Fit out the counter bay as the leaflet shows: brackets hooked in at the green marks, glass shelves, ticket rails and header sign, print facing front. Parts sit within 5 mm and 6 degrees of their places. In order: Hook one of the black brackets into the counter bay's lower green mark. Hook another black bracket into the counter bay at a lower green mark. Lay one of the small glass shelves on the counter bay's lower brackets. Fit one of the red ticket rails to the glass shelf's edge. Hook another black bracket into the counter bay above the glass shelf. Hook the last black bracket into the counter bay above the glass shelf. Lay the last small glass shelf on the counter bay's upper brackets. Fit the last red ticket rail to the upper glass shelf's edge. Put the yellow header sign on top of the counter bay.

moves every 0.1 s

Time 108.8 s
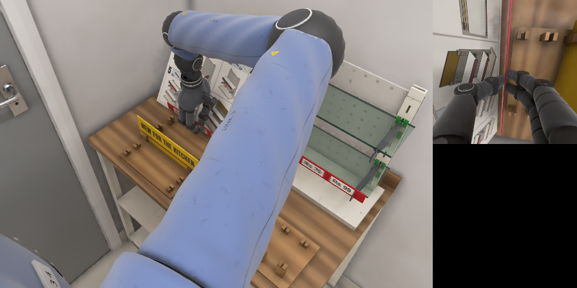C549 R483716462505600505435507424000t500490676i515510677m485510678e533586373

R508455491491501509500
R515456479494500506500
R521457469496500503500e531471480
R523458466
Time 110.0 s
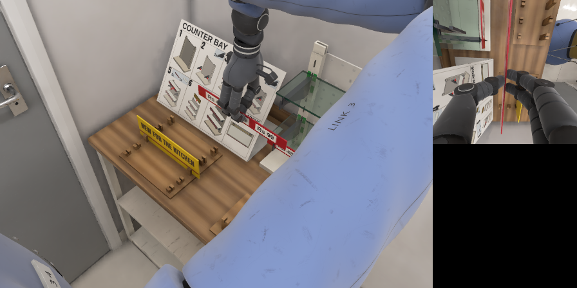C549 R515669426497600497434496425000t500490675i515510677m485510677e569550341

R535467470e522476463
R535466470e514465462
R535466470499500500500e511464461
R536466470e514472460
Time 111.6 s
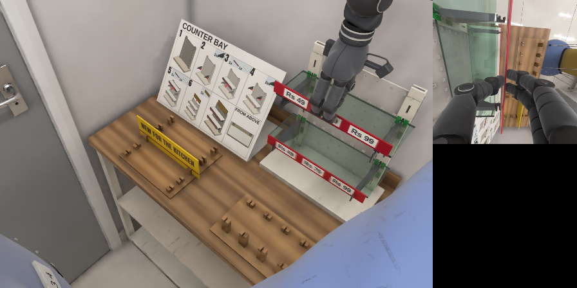C549 R561646404495600496434494425000t500490675i515510677m485510678e587530303

hold
R499501502
R499502503
R499503503499500499500
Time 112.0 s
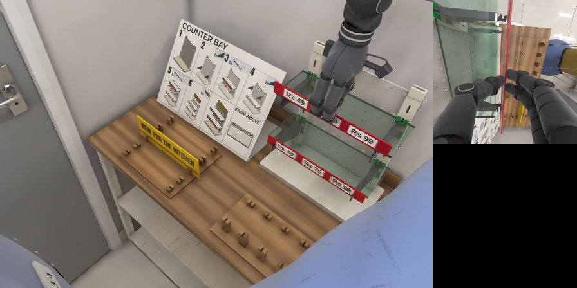C549 R561647405496600496434494425000t500490675i515510677m485510678e587531304

R499502503
R498502503
R499502502
R500503502
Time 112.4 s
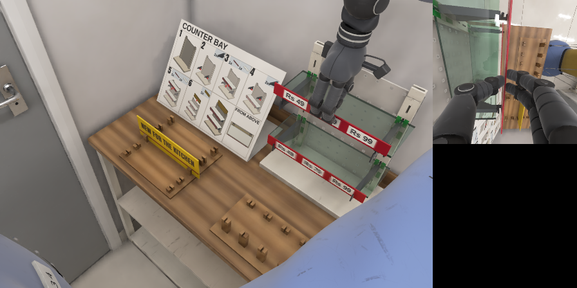C549 R562649406496600495434494425000t500490675i515510677m485510678e586531306

R501503502
R501503503
R500502503
R499502502
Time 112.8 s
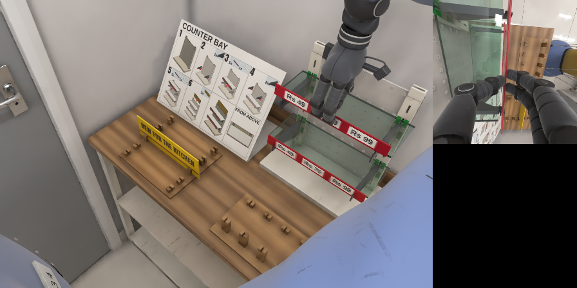C549 R562650407496600495434494425000t500490675i515510677m485510678e586533307

R499503501
R499504500t500518492i500484493m500484493
R499505500
R498504500
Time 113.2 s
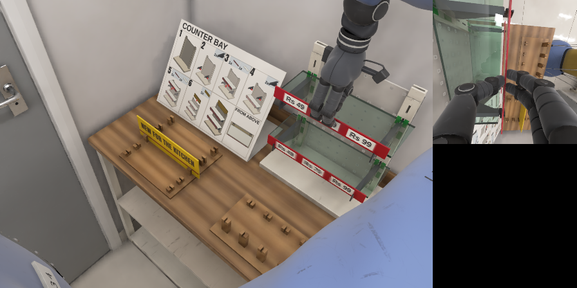C549 R562653407496600495434494425000t500490676i515510678m485510678e586534308

R498504499
R498503499
R498503500
R498503500
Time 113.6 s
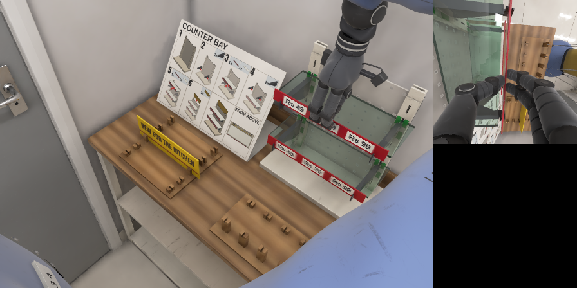C549 R562654407496600495434494425000t500490676i515510678m485510678e587535308

R499498500
hold
R498499500
hold
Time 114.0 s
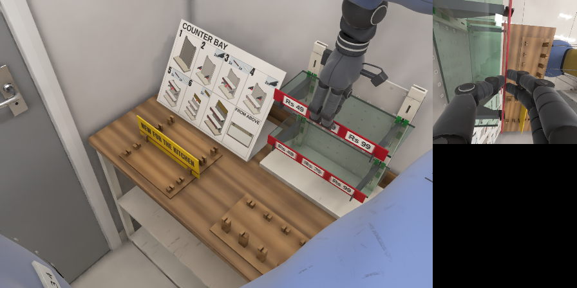C549 R562654407496600495434494425000t500490676i515510678m485510678e587535308

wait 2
Rt500511495i500490496m500490496
Rt500502499i500498499m500498499
Rt500499500i500501500m500501500
Rt500498500i500502500m500502500
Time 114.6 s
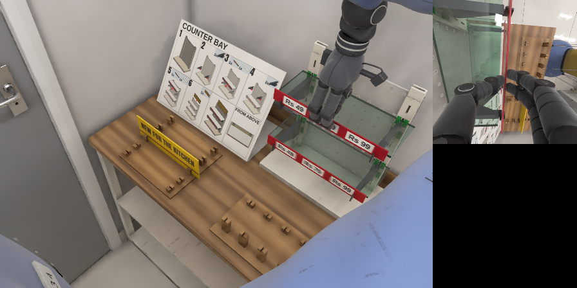C549 R562654407496600495434494425000t500489676i515511678m485511678e587535308

Rt500496500i500503500m500503500
Rt500493500i500506500m500506500
Rt500489501i500508500m500508500
Rt500489501i500506500m500506500
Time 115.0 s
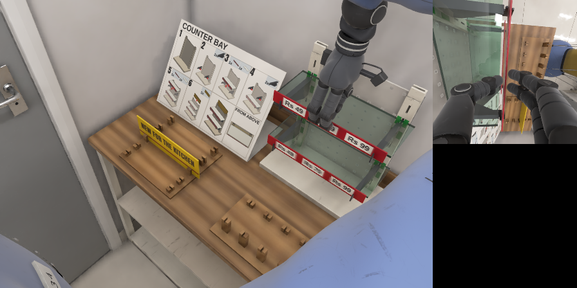C549 R562654407496600495434494425011t500483676i515517678m485517678e587535308

Rt500490501
hold
R499495500
R498483500
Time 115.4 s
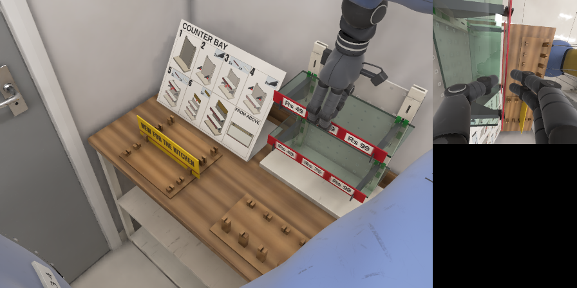C549 R562654407496600495434494425022t500476676i515520678m485520678e587535308

R493470501t500501500
R484460504t500504500e485474502
R474460507e475465507
R464466511t500503500e474470512
